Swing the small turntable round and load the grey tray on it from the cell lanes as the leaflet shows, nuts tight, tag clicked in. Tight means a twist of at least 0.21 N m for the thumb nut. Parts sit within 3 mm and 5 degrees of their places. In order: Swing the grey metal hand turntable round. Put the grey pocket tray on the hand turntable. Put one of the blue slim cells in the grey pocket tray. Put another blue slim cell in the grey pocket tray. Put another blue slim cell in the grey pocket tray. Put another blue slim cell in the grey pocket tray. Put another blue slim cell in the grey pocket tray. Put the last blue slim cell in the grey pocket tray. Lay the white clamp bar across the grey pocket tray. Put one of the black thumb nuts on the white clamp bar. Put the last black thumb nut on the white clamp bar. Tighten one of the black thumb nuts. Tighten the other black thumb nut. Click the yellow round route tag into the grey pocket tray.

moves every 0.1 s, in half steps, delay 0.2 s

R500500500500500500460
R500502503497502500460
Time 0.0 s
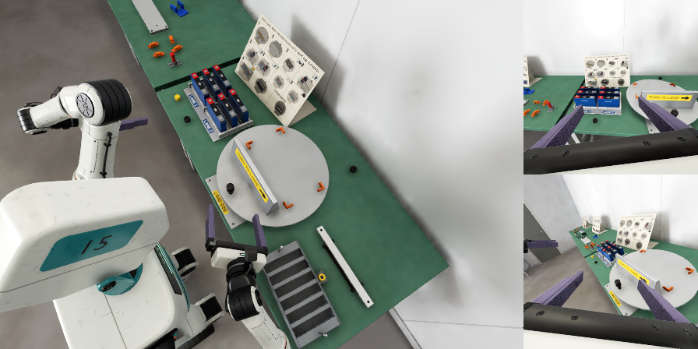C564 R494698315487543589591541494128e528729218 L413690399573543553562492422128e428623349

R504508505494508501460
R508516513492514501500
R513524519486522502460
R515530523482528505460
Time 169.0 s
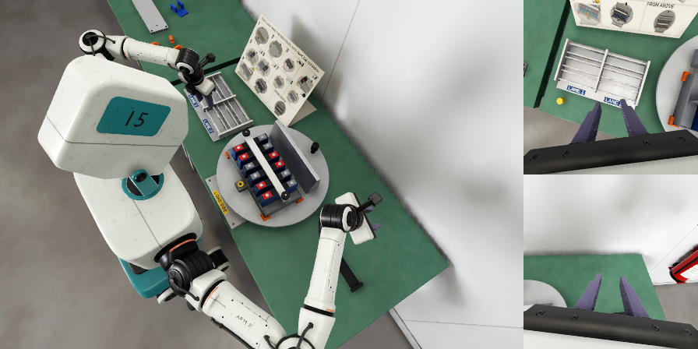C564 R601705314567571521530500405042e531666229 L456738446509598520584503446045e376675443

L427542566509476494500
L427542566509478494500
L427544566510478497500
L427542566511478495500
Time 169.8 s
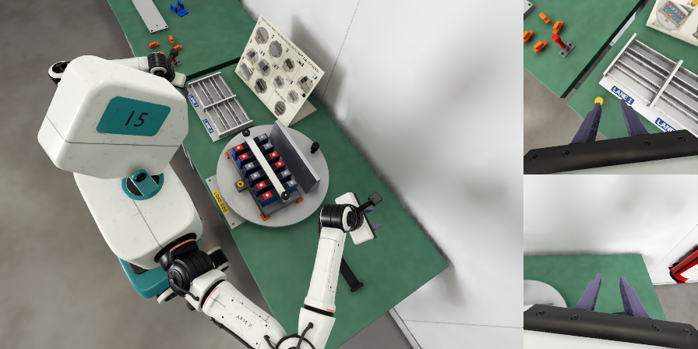C564 R600705314567571521530500405042e531666229 L425756474508593536597501477045e348694428

L480512518504494498500e486504488
L490504507e495502494
hold
hold
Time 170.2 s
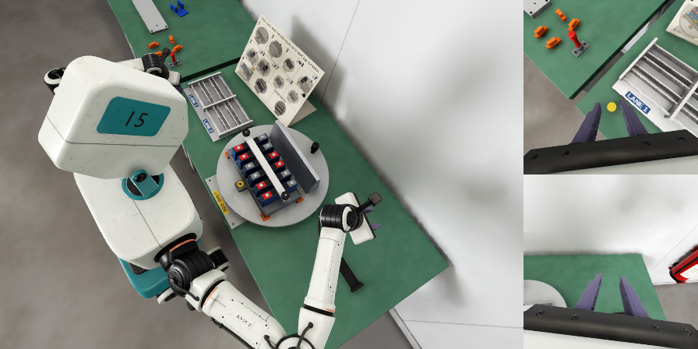C564 R601705314567571521530500405042e531666229 L420759479507592538598500482045e345696425

hold
hold
L500514503
L502530504
L502538504
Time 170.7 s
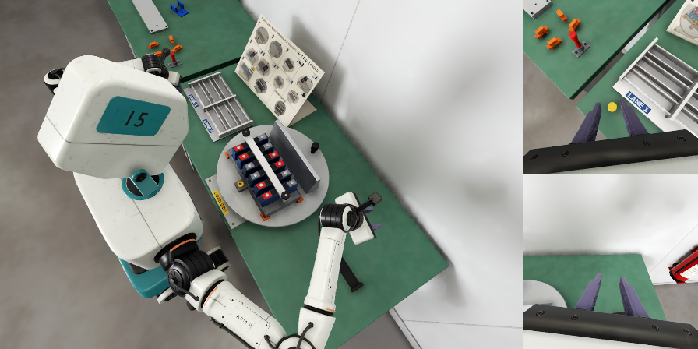C564 R601705314567571521530500405042e531666229 L420759479507592539598500482045e345696425

L503538502
L500534500
L500526500
L501516498
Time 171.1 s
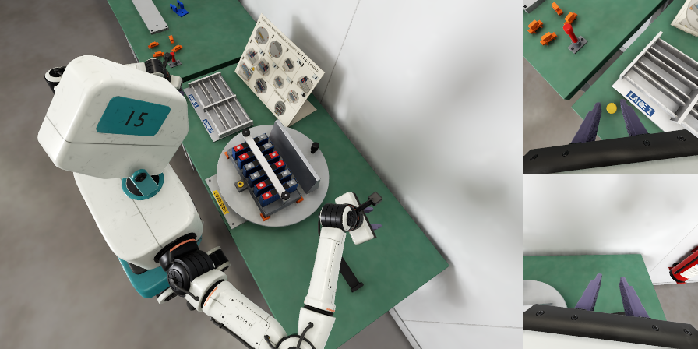C564 R601705314567571521530500405042e531666229 L420767479507592538598500482045e346695426

hold
hold
L500498500500500500460
L500498500500500500460
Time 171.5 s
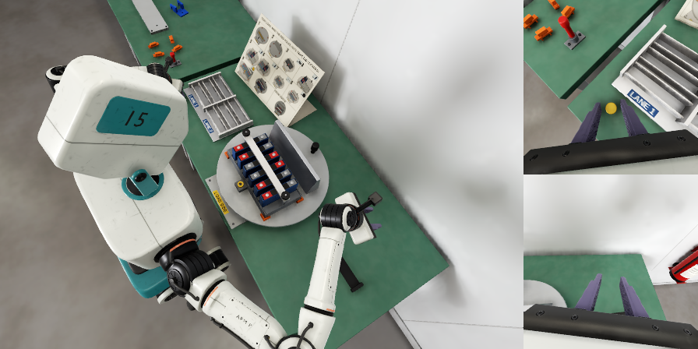C564 R601705314567571521530500405042e531666229 L420770479507592538598500482045e346695427

L500500500500500500460
hold
L500500500500500500475
hold
hold
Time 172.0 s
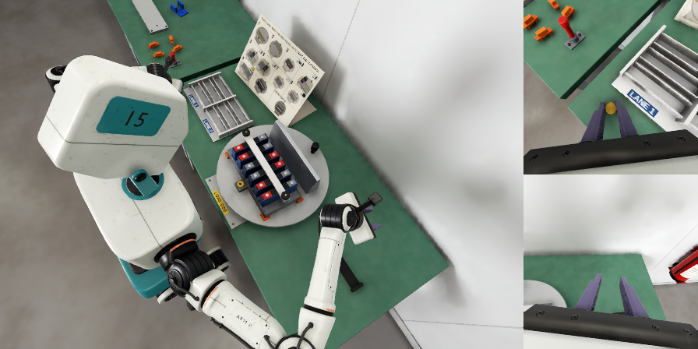C564 R601705314567571521530500405042e531666229 L420770479507592538598500482024e346695427

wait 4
L502478497
L507454493500502500500
L519442477500506500500
L532440459500510500500
L548448443500516500500
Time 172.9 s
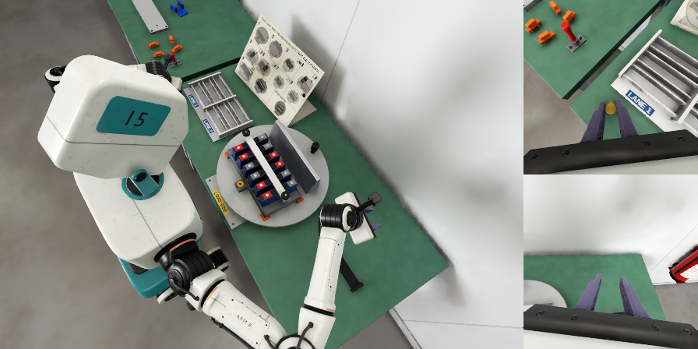C564 R601705314567571521530500405042e531666229 L422763478508592539598500481024e346695426

L558456431499520502500
L563462425499522502500
L563462425498522499500
L563462425498522499500
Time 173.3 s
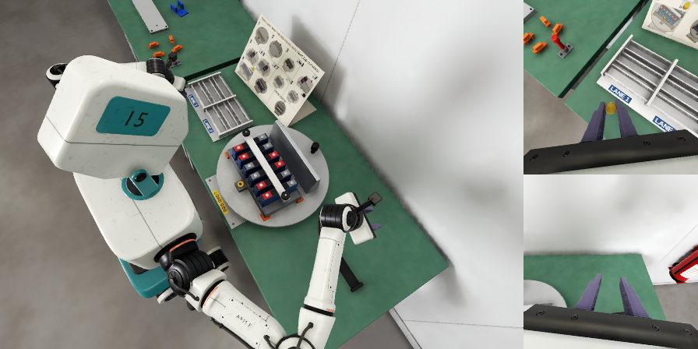C564 R601705314567571521530500405042e531666229 L432752465512592538595500469024e351692430

L563462422498522499500
L564462423500522500500
L563462425499522502500
L561464423497522500500e572450529
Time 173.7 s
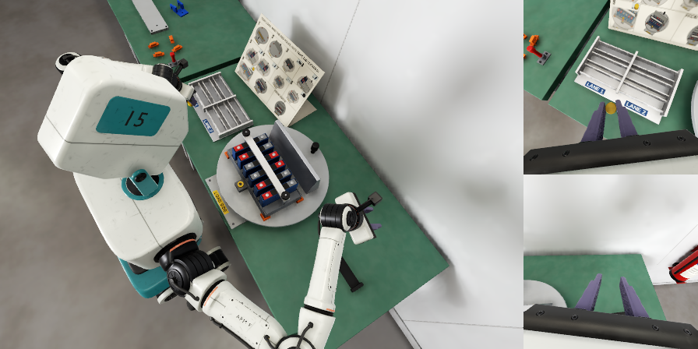C564 R601705314567571521530500405042e531666229 L446744448519592535588500453024e362685438

L561466421498522499500e574444523
L558468418498522499500
L554472416498522499500
L551476411498522499500
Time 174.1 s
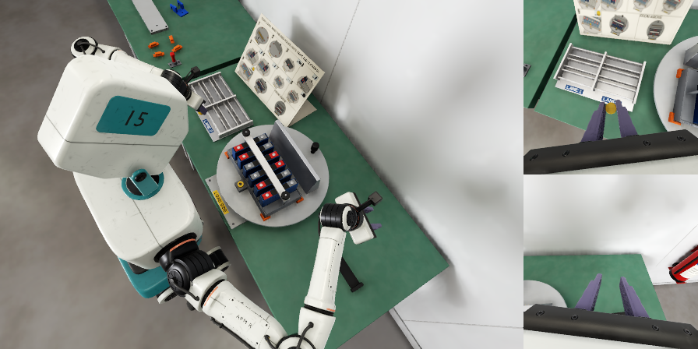C564 R601705314567571521530500405042e531666229 L459736431523592531580500439024e379673443

L546480407500522500500e590448497
L543484405500522500500e594448488
L542486402498522499500e590452483
L542486402497522500500
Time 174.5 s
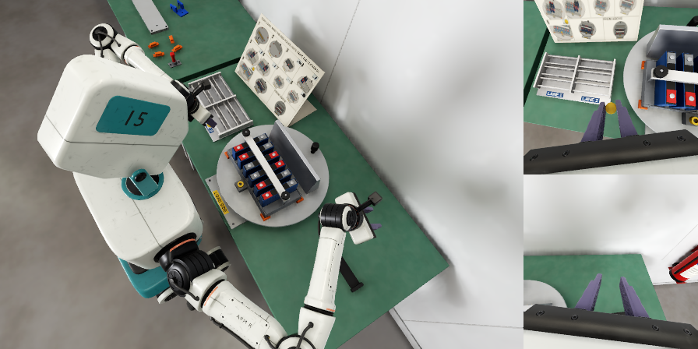C564 R600705314567571521530500405042e531666229 L470731411528592528569501427024e399662443

L541486404497522500500
L542486402498522499500
L542486402498524499500
L541488404498524499500e580470449
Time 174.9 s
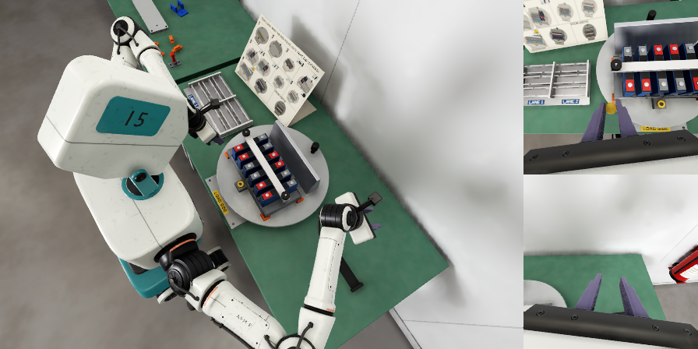C564 R601705314567571521530500405042e531666229 L479728390532592522556501417024e420654436

L539492407498522499500
L533502418498518499500
L528520432498516499500
R500500500 L523542450498512499500
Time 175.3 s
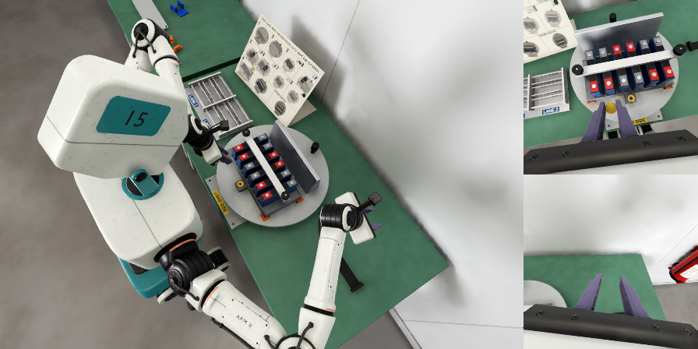C564 R601705314567571521530500405042e531666229 L488726369535592517541501409024e437648425

L514560466500508500500
L507564483
L502560494
L498546499e514518500
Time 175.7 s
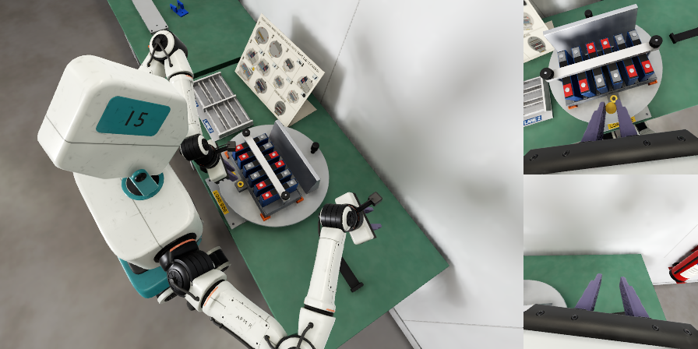C564 R601705314567571521530500405042e531666229 L492736359536592514534501406024e448653419

L499528502e507508497
L500514500
L498504499
hold
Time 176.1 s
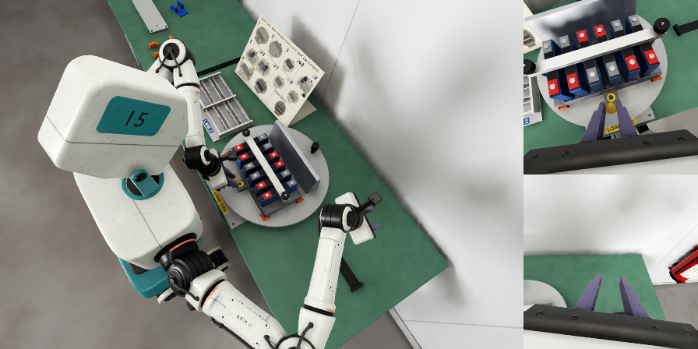C564 R601705314567571521530500405042e530666229 L492744359537592514534500406024e451656418

hold
hold
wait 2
L509500504
L520502507
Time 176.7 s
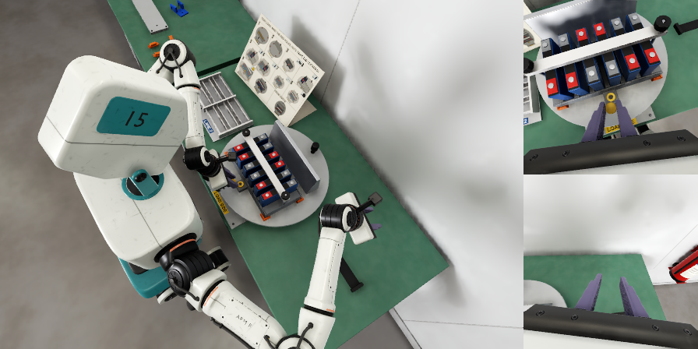C564 R601705314567571521530500405042e531666229 L492745359537592514534500406024e451656418

L530506509498502499500
L534508511
L523510509
L510514503500500500500
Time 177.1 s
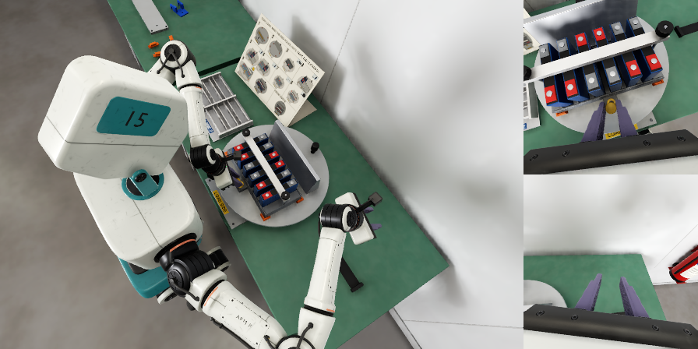C564 R601705314567571521530500405042e530666229 L498746361537592513533500406024e451658419

L504516501
L503518500
L500518500
L498522499
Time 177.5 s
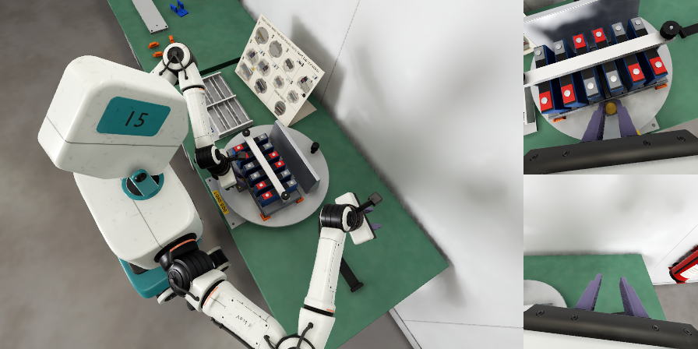C564 R600705314567571521530500405042e531666229 L499748361537592513533500406024e452660419

L497530500
L497536500
hold
L500518503
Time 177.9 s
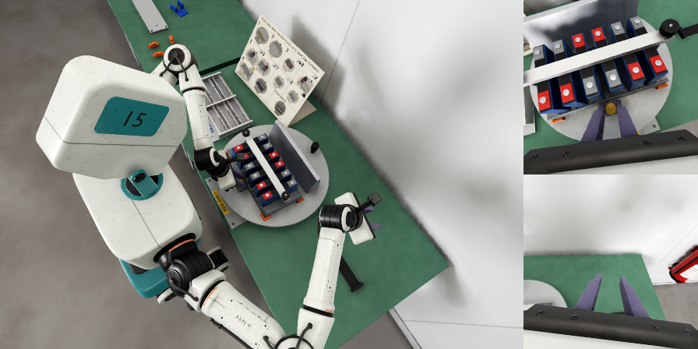C564 R600705314567571521530500405042e530666229 L499751361538591513533499406026e453662419

hold
hold
L500510503
L500508503
L500502503
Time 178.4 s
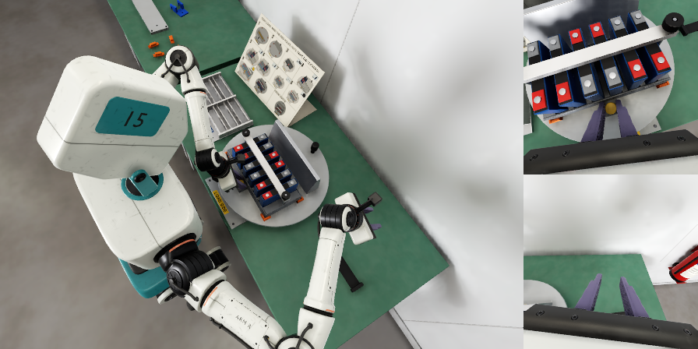C564 R600705314567571521530500405042e531666229 L499751361538592513533500406025e453662419

L500498503
hold
L500496503
hold
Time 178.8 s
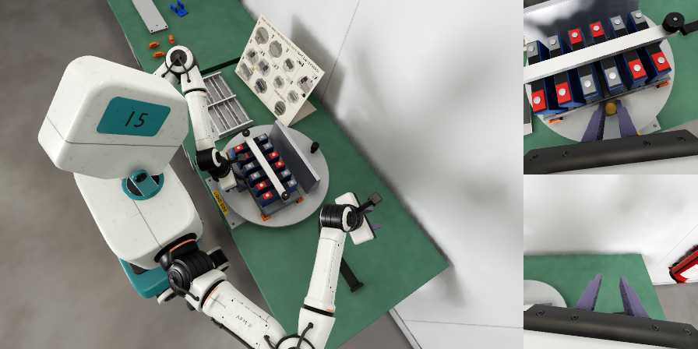C564 R601705314567571521530500405042e531666229 L499751361537592512533499406025e453662419

hold
L500496503500500500516
hold
hold
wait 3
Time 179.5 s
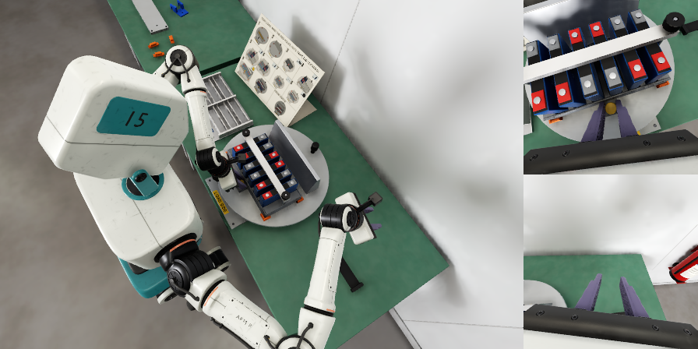C564 R601705314567571521530500405042e531666229 L499751361537592512533499406040e453662419

L498484503e493482495
L495454507
L491426513
L485412521
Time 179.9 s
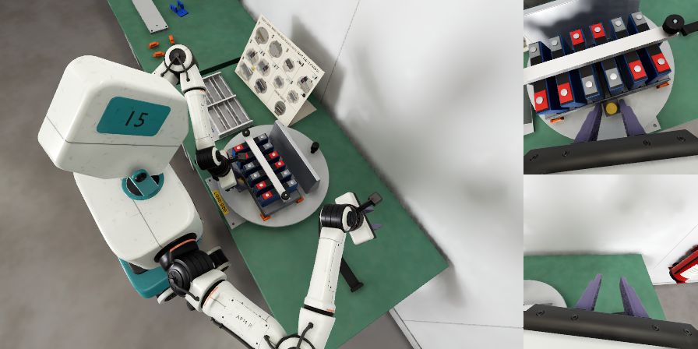C564 R601705314567571521530500405042e531666229 L499748362537592513533500406041e450658420

L483406525
L482406526
L480408528
L480410528
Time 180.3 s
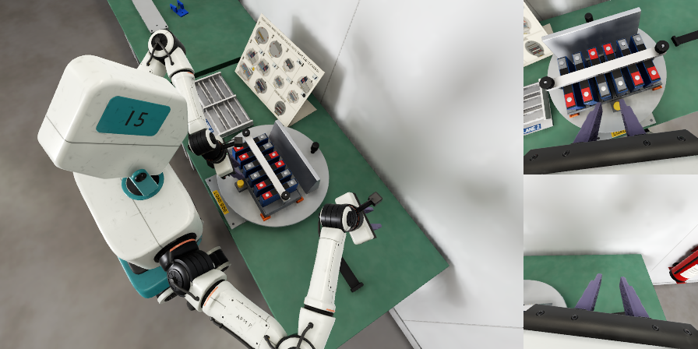C564 R601705314567571521530500405042e531666229 L496729366537592512533499406041e438650425

L483418525
L486430520e460476504
L490450515
L493468510
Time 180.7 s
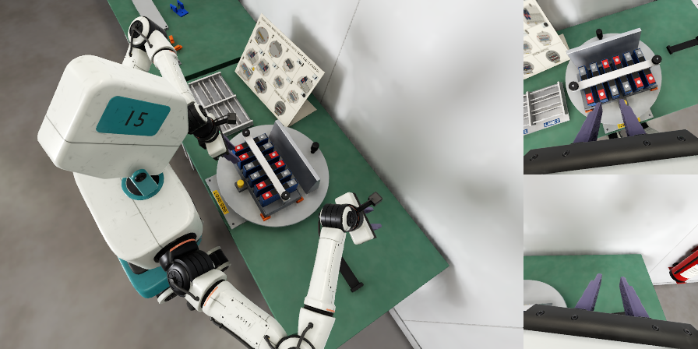C564 R601705314567571521530500405042e530666229 L491710372537592512533499406041e427645428

L497484505
L500494503
hold
hold
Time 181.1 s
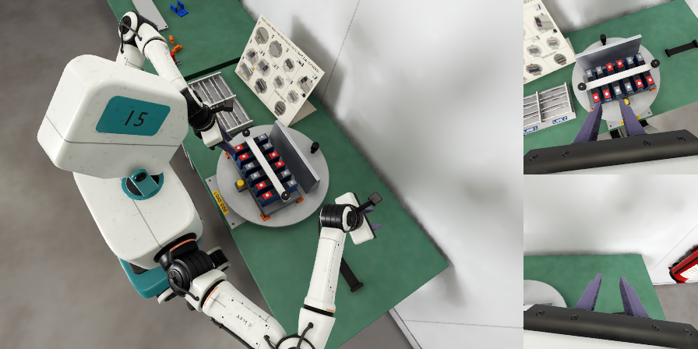C564 R601705314567571521530500405042e531666229 L490704374537592512533499406041e424644428

hold
hold
hold
hold
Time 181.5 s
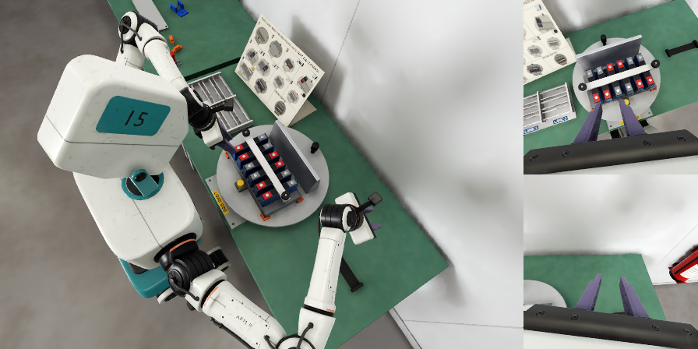C564 R601705314567571521530500405042e531666229 L490704374537592512533499406041e425644428

hold
hold
hold
hold
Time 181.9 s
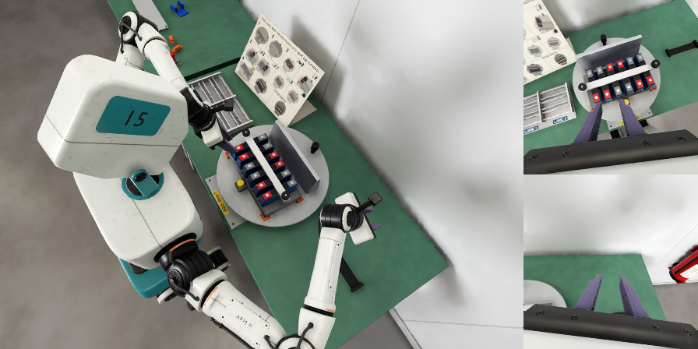C564 R601705314567571521530500405042e531666229 L490704374537592512533499406041e425644428

done
